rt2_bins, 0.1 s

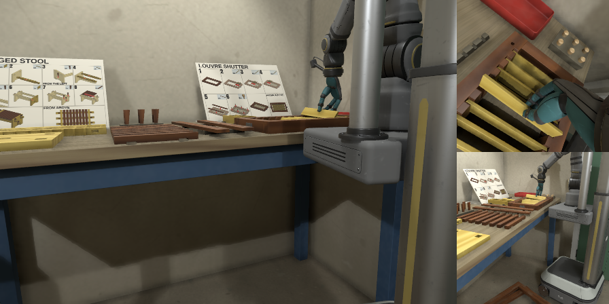R 383 37 856, 4 56 -83, 12 -83 -55, 2, tips 13 31 104, 18 45 105, 3 47 105. Base. Camera -605 500 893, 98 -13 -17, -14 -99 -2

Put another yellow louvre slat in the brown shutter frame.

0 128 128 128 129 129 129 255 128 128 128 128 128 128 128 128 128 128 128 128
